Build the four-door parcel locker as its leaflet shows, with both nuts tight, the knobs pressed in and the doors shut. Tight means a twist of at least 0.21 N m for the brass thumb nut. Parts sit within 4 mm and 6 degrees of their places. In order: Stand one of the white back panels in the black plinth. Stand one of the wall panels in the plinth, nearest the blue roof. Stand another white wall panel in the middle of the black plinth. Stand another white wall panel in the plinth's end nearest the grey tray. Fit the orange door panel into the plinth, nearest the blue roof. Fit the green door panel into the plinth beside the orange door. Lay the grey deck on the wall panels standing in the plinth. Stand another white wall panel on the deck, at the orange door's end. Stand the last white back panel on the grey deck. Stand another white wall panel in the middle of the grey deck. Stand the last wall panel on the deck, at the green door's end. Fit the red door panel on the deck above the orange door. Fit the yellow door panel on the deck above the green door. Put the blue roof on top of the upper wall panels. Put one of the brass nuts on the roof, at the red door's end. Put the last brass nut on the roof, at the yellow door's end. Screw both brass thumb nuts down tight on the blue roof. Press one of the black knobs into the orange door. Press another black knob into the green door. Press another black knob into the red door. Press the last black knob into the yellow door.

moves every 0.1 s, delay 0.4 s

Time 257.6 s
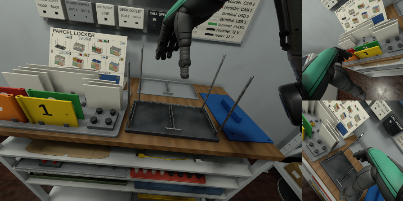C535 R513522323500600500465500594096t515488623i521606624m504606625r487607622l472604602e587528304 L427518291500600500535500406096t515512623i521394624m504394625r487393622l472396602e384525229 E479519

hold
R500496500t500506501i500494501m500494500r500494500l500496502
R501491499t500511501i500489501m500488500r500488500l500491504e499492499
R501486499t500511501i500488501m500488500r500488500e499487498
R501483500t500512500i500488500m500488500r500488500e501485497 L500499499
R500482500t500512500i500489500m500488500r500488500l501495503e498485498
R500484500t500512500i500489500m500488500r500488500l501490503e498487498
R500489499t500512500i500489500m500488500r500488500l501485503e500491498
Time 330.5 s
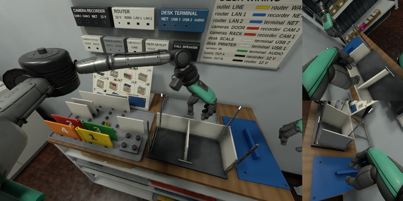C543 R624606307500600500430500572024t515527624i521567626m504567625r488567622l473570609e625545212 L542586329499600500407499536025t515473625i521433626m504433625r487433622l472430609e440538319 E515540

hold
hold
hold
hold
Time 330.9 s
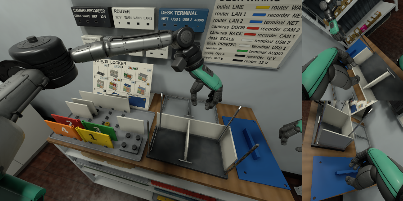C543 R624606307500600500430500572024t515527624i521567626m504567625r488567622l473570609e625545212 L542575329499600500407499536025t515473625i521433626m504433625r487433622l472430609e441532319 E515540

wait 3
L499509499t500503500i500497500m500497500r500497500l500497500
L498518499500499500500
L498529499500498500500m500497500
L499536500500497500500e497512500
L499543500500496499500e495515499
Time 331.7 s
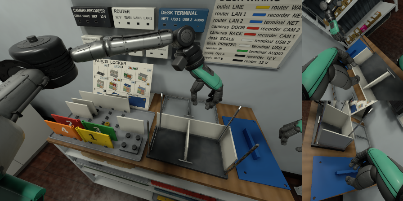C543 R624606307500600500430500572024t515527624i521567626m504567625r488567622l473570609e625545212 L542575329499600500407499536025t515473625i521433626m504433625r487433622l472430609e441532319 E515540

L498547500501496499500e496518499
L497545500e498519499
L498541501500498500500e501517499
L499534502500498500500
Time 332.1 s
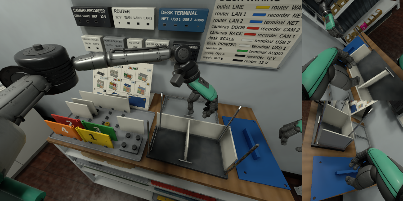C543 R624606307500600500430500572024t515527624i521567626m504567625r488567622l473570609e625545212 L542587329499600499406499534031t515476624i521430626m504430625r487430622l472428609e440536319 E515540

L499528501500498500500
L499522500501498499500
L499516500501498499500
L499513500
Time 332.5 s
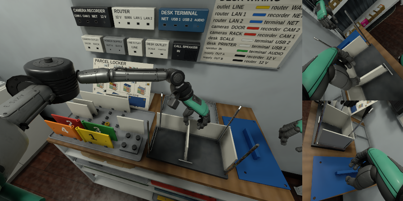C543 R624606307500600500430500572024t515527624i521567626m504567625r488567622l473570609e625546212 L541605329499600500405499530031t515476624i521430626m504430625r487430622l472428609e439543319 E515540

L500512500
L500512500
L500511500
L500510500
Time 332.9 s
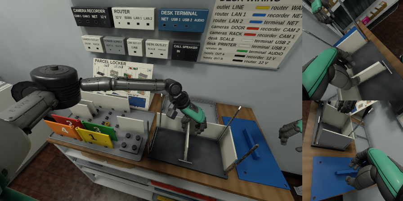C543 R624606307500600500430500572024t515527624i521567626m504567625r488567622l473570609e625545212 L541614330500600500404500527031t515476624i521430626m504430625r487430622l472428609e439548318 E515540

L500507500
L499504500
hold
hold
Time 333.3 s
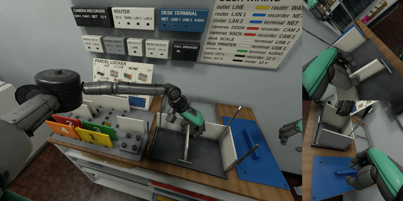C543 R624606307500600500430500572024t515527624i521567626m504567625r488567622l473570609e625545212 L541619330500600500404500527031t515476624i521430626m504430625r487430622l472428609e440550318 E515540

hold
L502499500t500493500i500506500m500505500r500506500l500506500
L504499500t500489500i500512500m500511500r500511500l500511500
L504499499t500496499i500502499m500501500r500506500l501506500
L503499499t501492498i500504499m500502500r500505500l501505500
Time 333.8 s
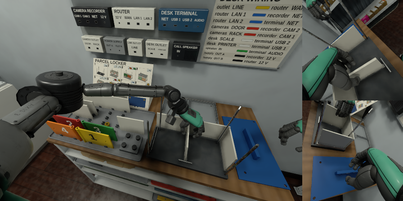C543 R624606307500600500430500572024t515527624i521567626m504567625r488567622l473570609e625545212 L541620330500600500404500527031t515476624i521430626m504430625r487430622l472428609e440551318 E515540

Lt500497500i500503500m500504500r500503500l500503500
Lt500499500i500503500m500502500l500503500
L500500500t500496499i500504499m500502499
Lt500501500i500501500m500501500
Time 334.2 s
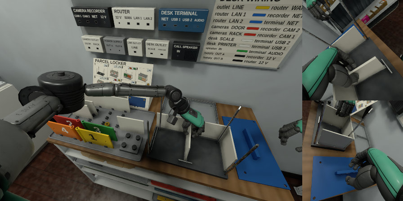C543 R624606307500600500430500572024t515527624i521567626m504567625r488567622l473570609e625545212 L542620329500600500404500527017t515468624i521437625m504436625r487438622l472436609e441552318 E515540

Lt500497500i500502500m500502500
Lt501494498i500504499m500503499
Lt500502500i500499500m501500500
Lt500498500i500501500m500501500r500502500l500502500
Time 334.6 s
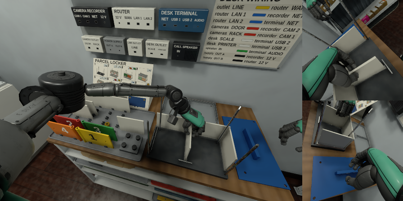C543 R624606307500600500430500572024t515527624i521567626m504567625r488567622l473570609e625545212 L542620330500600500404500527009t515464623i521441625m504438625r487441622l472439609e441551318 E515540

Lt500497500i500502500m500501500r500503500l500504500
Lt500499500i500501500m499500500r500499500l500499500
Lt500502500i500498500m500499500r500496500l500495500
Lt500504500i500497500m500497500r500495500l500494500
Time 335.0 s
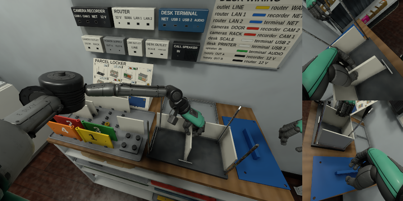C543 R624606307500600500430500572024t515527624i521567626m504567625r488567622l473570609e625545212 L542620329500600500404500527007t515463623i521442625m504440625r487441622l472439609e441552318 E515540

Lt500504500i500496500m500497500r500495500l500495500
Lt500508500i500493500m500494500r500493500l500494500
Lt500507501r500495500
Lt500506501
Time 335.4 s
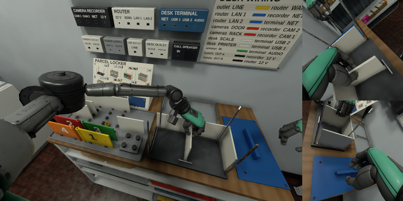C543 R624606307500600500430500572024t515527624i521567626m504567625r488567622l473570609e625545212 L542620329500600500404500527007t515463623i521442625m504440625r487440622l472438609e441552318 E515540

Li500498501
hold
Li500499500
Lm500499501
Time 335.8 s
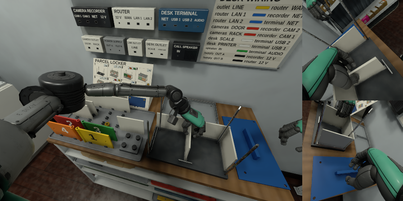C543 R624606307500600500430500572024t515527624i521567626m504567625r488567622l473570609e625545212 L542620329500600500404500527021t515471624i521435625m504434625r487433622l472431609e441552318 E515540

L500499500
L500495500
L500491500
L500485499e498490502
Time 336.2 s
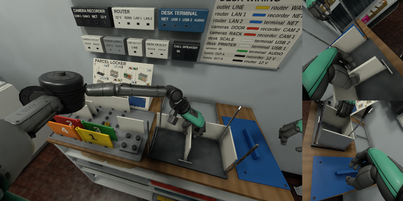C543 R624606307500600500430500572024t515527624i521567626m504567625r488567622l473570609e625545212 L542620329500600500404500527024t515473624i521433625m504434625r487433622l472431609e441552318 E515540

L499480499e497488502
L500479499e498488502
L500482500
L500490500
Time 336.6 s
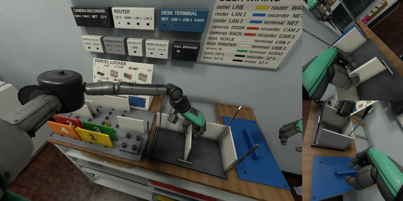C543 R624606307500600500430500572024t515527624i521567626m504567625r488567622l473570609e625545212 L542618330500600500404500527025t515473624i521433625m504433626r487433622l472431609e441551318 E515540

hold
hold
hold
L500490499
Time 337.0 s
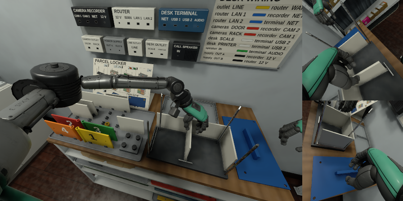C543 R624606307500600500430500572024t515527624i521567626m504567625r488567622l473570609e625545212 L542610329500600500404500527025t515473624i521433625m504433626r487433622l472431609e440546319 E515540

L499480499
L500468501
L500462501
L501453501e498478501
L499449501e499475501
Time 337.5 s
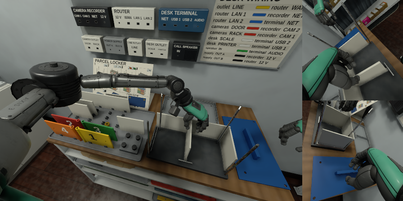C543 R624606307500600500430500572024t515527624i521567626m504567625r488567622l473570609e625545212 L542609329500600500404500527025t515473624i521433625m504433626r487433622l472431609e440545319 E515540

L492451503499498500500e492476499
L484458505499495500500
L480470506500490500500
L479482506500485501500
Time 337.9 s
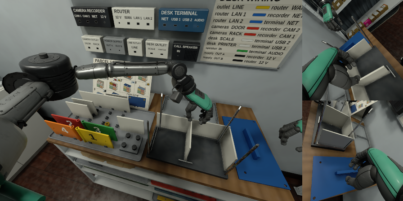C543 R624606307500600500430500572024t515527624i521567626m504567625r488567622l473570609e625545212 L542594330500600501404500527025t515473624i521433625m504433626r487433622l472431609e439539319 E515540

L477491507499482501500
L475493508499481500500
L474496508500481500500
L472498508500481500500
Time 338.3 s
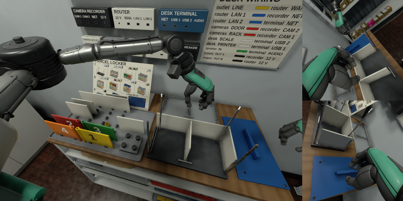C542 R624606307500600500430500572024t515527624i521567626m504567625r488567622l473570609e625546212 L537577331500600500402500520025t515473624i521433625m504433626r487433622l472431609e433531318 E515540

L471499509500482500500e473491487
L470499510500482500500e475493487
L470499511500481501500e476496487
L470499511500481501500e478499487
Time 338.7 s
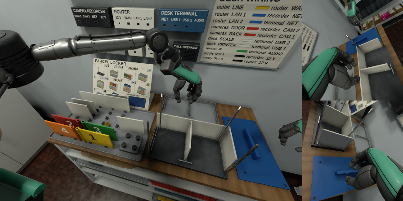C543 R624606307500600500430500572024t515527624i521567626m504567625r488567622l473570609e625546212 L527574335500600500400500494025t515473624i521433625m504433626r487433622l472431609e422528315 E515540

L471499511500482500500e478498486
L471500510500482500500
L471498511500481500500
L471500510500481501500
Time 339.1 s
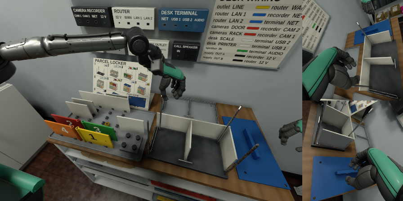C543 R624606307500600500430500572024t515527624i521567626m504567625r488567622l473570609e625545212 L515574339500600500405500468025t515473624i521433625m504433626r487433622l472431609e411525310 E515540

L471500510500481501500
L471500510500482501500
L471500510500482500500
L472501510500482500500
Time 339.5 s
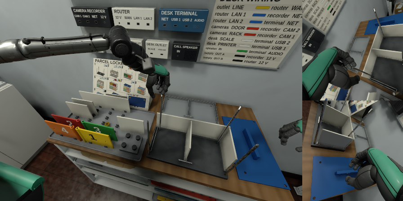C543 R624606307500600500430500572024t515527624i521567626m504567625r488567622l473570609e625545212 L503573343501600500417500444025t515473624i521433625m504433626r487433622l472431609e402525304 E515540

L473503509500481500500
L475506508500481501500
L479509507500481501500
L482514507500483501500e496500496
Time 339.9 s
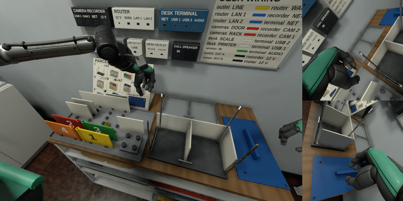C543 R624606307500600500430500572024t515527624i521567626m504567625r488567622l473570609e625545212 L492573347500600500434500425025t515473624i521433625m504433626r487433622l472431609e395527299 E515540

L482528506500489500500
L482541505
L487551503
L494552501
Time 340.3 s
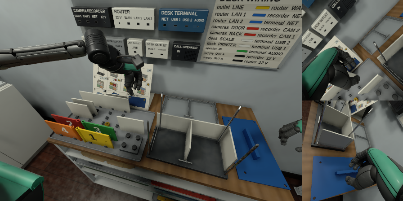C542 R624606307500600500430500572024t515527624i521567626m504567625r488567622l473570609e625545212 L481576351500600500457500410025t515473624i521433625m504433626r487433622l472431609e392528295 E515540

L499550500
L500545500
L500538500e506506507
L500531500e507506507
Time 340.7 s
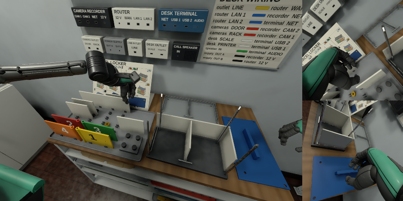C542 R624606307500600500430500572024t515527624i521567626m504567625r488567622l473570609e625546212 L475591353500600500466500406025t515473624i521433625m504433626r487433622l472431609e390532293 E515540

L500522500e505505505
L500516499
L500508500
L500503500
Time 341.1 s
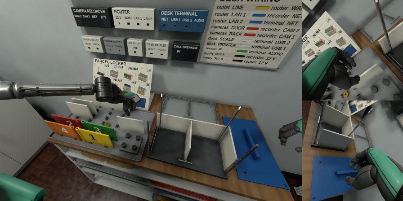C543 R624606307500600500430500572024t515527624i521567626m504567625r488567622l473570609e625545212 L475610353500600499466500406025t515473624i521433625m504433626r487433622l472431609e391537295 E515540

hold
hold
L500504500
L500509500
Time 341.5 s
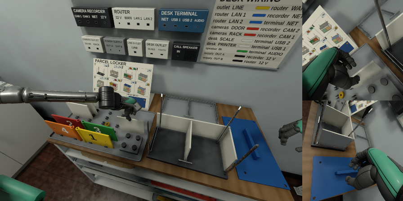C542 R625606307500600500430500572024t515527624i521567626m504567625r488567622l473570609e625546212 L475617353500600500466500406025t515473624i521433625m504433626r487433622l472431609e393539297 E515540

L501512500
L501512501
L500511501
L499509501
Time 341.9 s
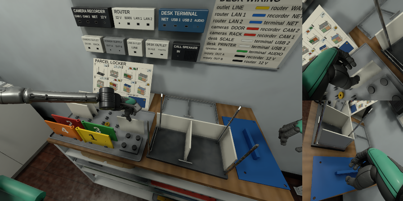C542 R624606307500600500430500572024t515527624i521567626m504567625r488567622l473570609e625546212 L475618353500600500466500406025t515473624i521433625m504433626r487433622l472431609e393539297 E515540

L500505500
hold
hold
hold
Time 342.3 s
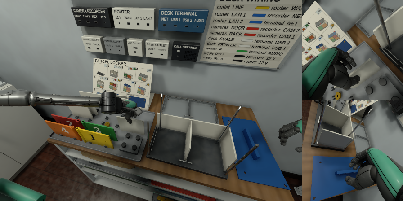C543 R624606307500600500430500572024t515527624i521567626m504567625r488567622l473570609e625546212 L475623354500600500466500406025t515473624i521433625m504433626r487433622l472431609e394541298 E515540

Lt500495500i500504500m500506499r500506500l500505500
hold
Lt500495500i500504500m500506500r500506500l500506500
Lt500496500i500505500m500504500r500506500l500506500
Lt500496500m500504500r500506500l500506500
Lt500496500i500505500m500505500r500506500l500506500
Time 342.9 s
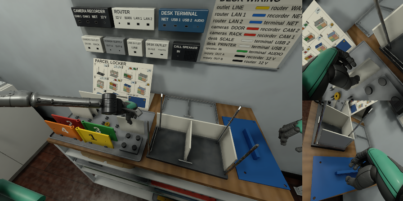C542 R624606307500600500430500572024t515527624i521567626m504567625r488567622l473570609e625546212 L475624354500600500466500406023t515472624i521434625m504434626r487434622l472432609e395541298 E515540

Lt500495500i500505500m500505500r500506500l500506500
Lt500495500i500505500m500505500r500505500l501505500
Lt500495500i500505500m500505500
Lt500497499i500501500m500500499r500502499l500502500
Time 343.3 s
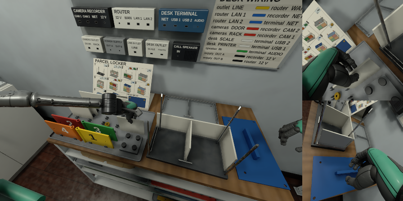C542 R624606307500600500430500572024t515527624i521567626m504567625r488567622l473570609e625546212 L475624354500600500466500406011t515466624i521440625m504441625r487442622l472440609e395541298 E515540

L499500500500499501500t500491497i500503499m500501499r501502499
Lt501486494i499505497m500502498r501503499
L500500500500500500500i499507497r501502499
Lt501487495i499509496m501505498r500502499l501502500
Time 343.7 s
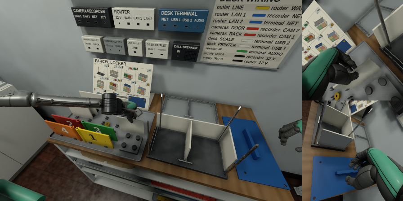C542 R624606307500600500430500572024t515527624i521567626m504567625r488567622l473570609e625546212 L475624354500600500466500406003t515463625i521444626m504446626r487448622l473446610e395541298 E515540

Lt500488496i500510497
L500499500
hold
hold
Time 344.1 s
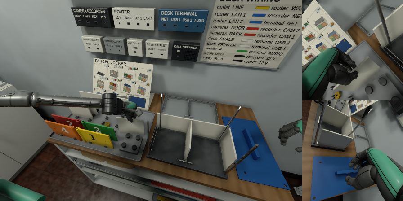C543 R624606307500600500430500572024t515527624i521567626m504567625r488567622l473570609e625546212 L475624354500600500466500406001t516461624i521443626m504446625r488449622l472447610e395541298 E515540

hold
L500499500
hold
hold
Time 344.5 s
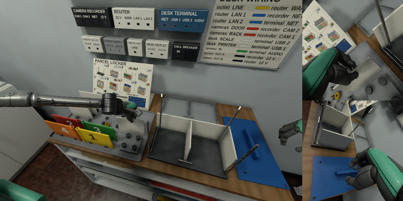C542 R624606307500600500430500572024t515527624i521567626m504567625r488567622l473570609e625546212 L475624354500600500466500406001t516462624i521445626m505447625r487449622l473449610e395541298 E515540

L501489500t500486495i499508497m500503499
L502478499
L504472498500504500500
L505472497500509500500
L507471497500514500500
L508472496500517500500
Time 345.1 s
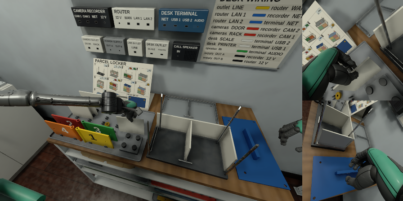C543 R624606307500600500430500572024t515527624i521567626m504567625r488567622l473570609e625546212 L475621354500600500466500406001t516462624i521445626m505447625r487449622l473449610e394541298 E515540

L509471495500519500500e495488495
L510470494500520499500e497488496
L511469493500520499500
L511469493500519499500
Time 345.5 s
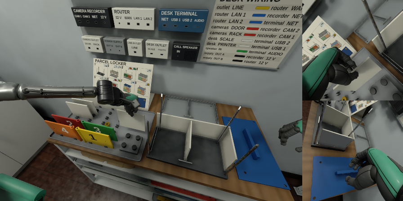C542 R624606307500600500430500572024t515527624i521567626m504567625r488567622l473570609e625546212 L477610353500600500453500411001t516462624i521445626m504447625r487449622l473449610e392537296 E515540

L510471493500519500500
L510474493500519500500
L511474493499520500500
L511473494499520500500
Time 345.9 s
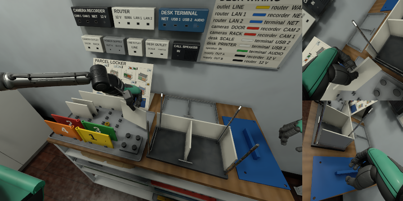C543 R624606307500600500430500572024t515527624i521567626m504567625r488567622l473570609e625545212 L482597350501600501431501428001t516462624i521445626m504447625r487449622l473449610e390533294 E515540

L511473494500520500500
L511473493500519500500
L511473493500519499500
L511473494500519499500e511490509
